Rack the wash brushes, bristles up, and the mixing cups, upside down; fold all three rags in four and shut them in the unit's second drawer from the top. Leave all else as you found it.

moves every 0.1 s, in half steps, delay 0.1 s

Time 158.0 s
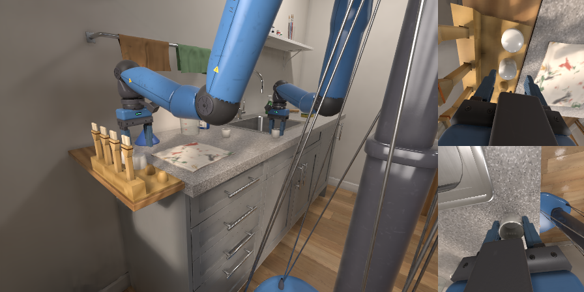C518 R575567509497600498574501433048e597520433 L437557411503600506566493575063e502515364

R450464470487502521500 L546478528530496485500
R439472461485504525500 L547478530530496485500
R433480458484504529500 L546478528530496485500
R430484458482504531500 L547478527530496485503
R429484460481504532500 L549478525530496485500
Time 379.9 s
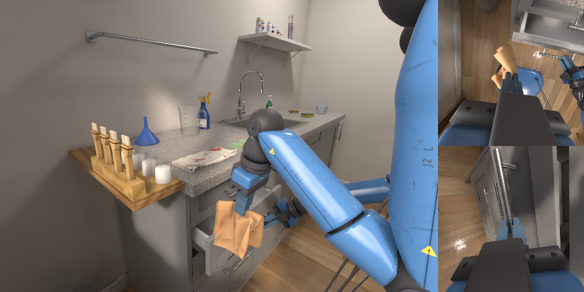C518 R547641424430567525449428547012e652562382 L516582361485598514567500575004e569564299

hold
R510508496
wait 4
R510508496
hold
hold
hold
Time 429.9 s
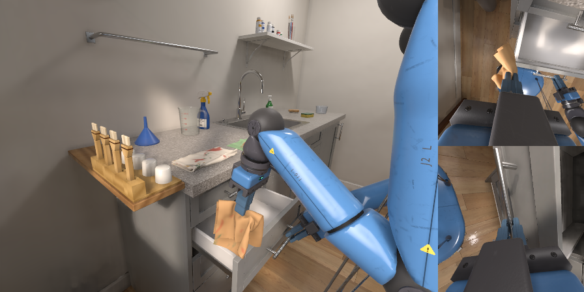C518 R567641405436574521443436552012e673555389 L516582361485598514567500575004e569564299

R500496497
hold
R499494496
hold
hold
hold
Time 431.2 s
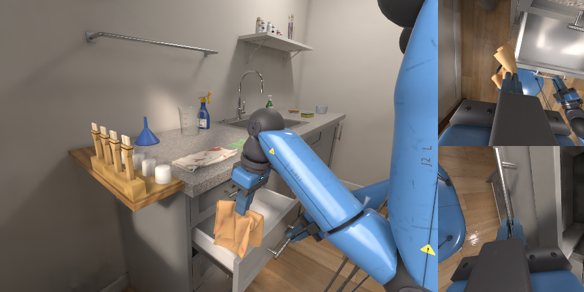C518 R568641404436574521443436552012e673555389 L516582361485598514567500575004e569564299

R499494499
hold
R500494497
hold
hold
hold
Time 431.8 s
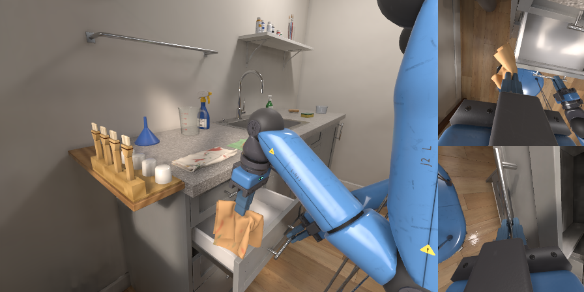C518 R568641404436574520443436552012e673555389 L516582361485598514567500575004e569564299

R500494497
hold
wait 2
R497494497
hold
R499496496
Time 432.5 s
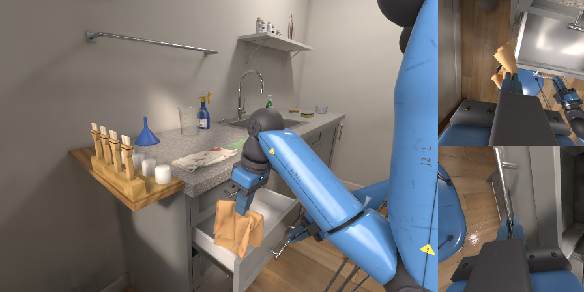C518 R568641404436574520443437552012e673555390 L516582361485598514567500575004e569564299

hold
hold
R499496499
hold
hold
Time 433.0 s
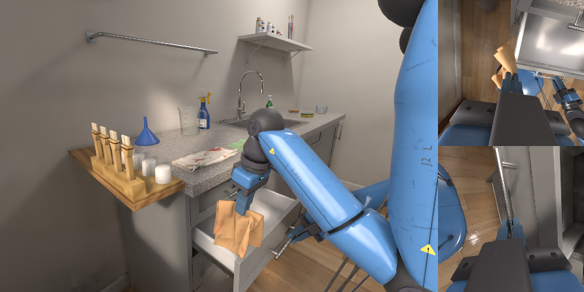C518 R569641404436574520443436552012e674555390 L516582361485598514567500575004e569564299

hold
R499496496
hold
hold
hold
R497496497497502500500
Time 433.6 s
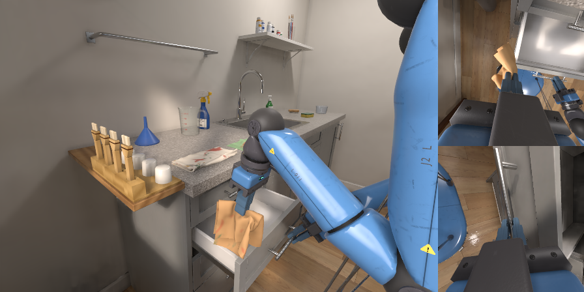C518 R569641404436574520443436552012e674555390 L516582361485598514567500575004e569564299

hold
R497496497497502503500
hold
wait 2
R499496496
hold
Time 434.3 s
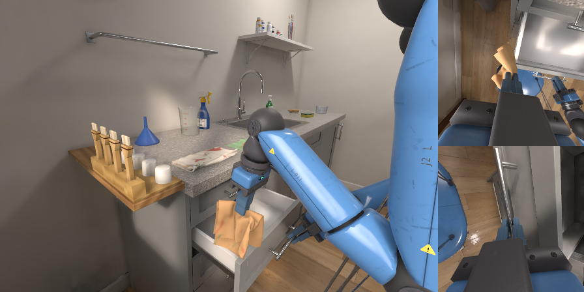C518 R569641404437575520443437553012e674555390 L516582361485598514567500575004e569564299

hold
hold
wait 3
R499496496
hold
hold
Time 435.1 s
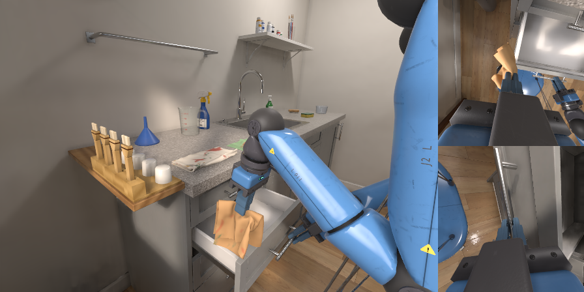C518 R569641403437575520443437553012e674555391 L516582361485598514567500575004e569564299

hold
R499496496
R497496494
hold
hold
hold
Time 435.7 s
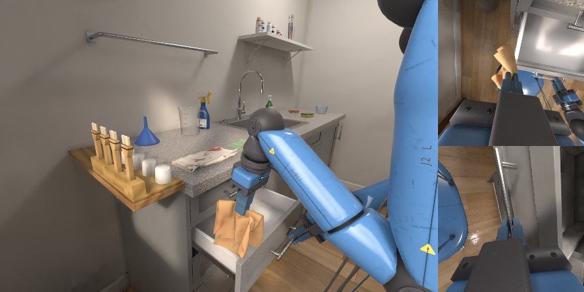C518 R570641403437575520443437553012e674554392 L516582361485598514567500575004e569564299

R496496496
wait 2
R496496496
R497496497497502503500
hold
R497496494
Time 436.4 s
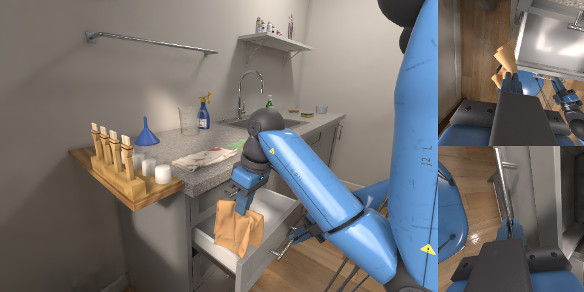C518 R570641403437575520443437553012e674554392 L516582361485598514567500575004e569564299

hold
hold
hold
hold
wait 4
R496496496
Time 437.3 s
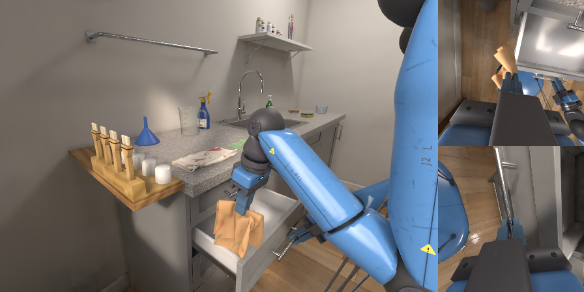C518 R570641402437575520443437553012e675554392 L516582361485598514567500575004e569564299

hold
R496496496497502503500
hold
hold
R496496496
hold
hold
R497496494
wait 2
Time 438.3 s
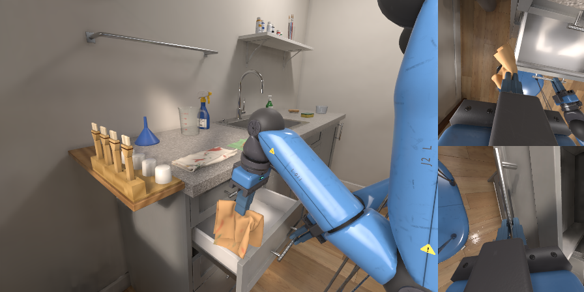C518 R570641402437575520443437553012e675554393 L516582361485598514567500575004e569564299

hold
R496496496
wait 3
R496496496
R496496496497502503500
hold
R496496496
R497496494
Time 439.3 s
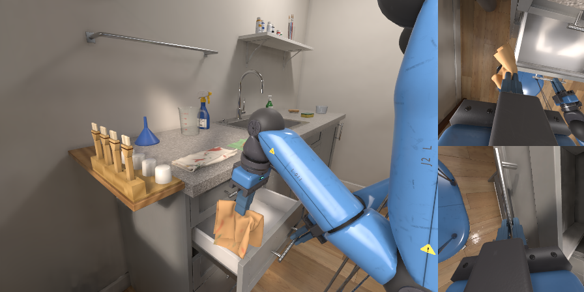C518 R571641402437575520443438553012e675554393 L516582361485598514567500575004e569564299

hold
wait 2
R496496496
hold
R496496496
hold
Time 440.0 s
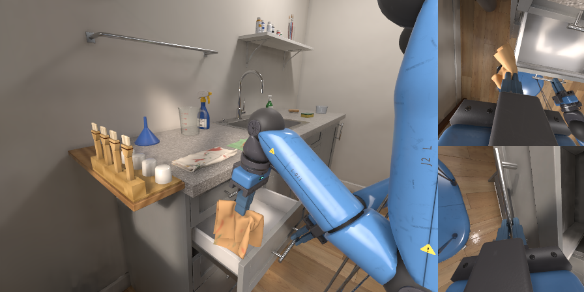C518 R571641402437575520443438553012e675554394 L516582361485598514567500575004e569564299

R497496494
hold
hold
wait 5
R494496494
hold
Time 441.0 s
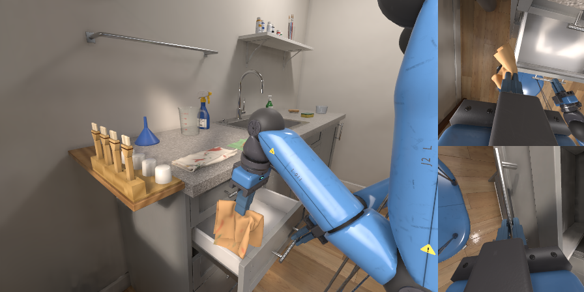C518 R571641401437575520443438553012e675554395 L516582361485598514567500575004e569564299

R494496497497502503500
R494496497
hold
hold
R496496496
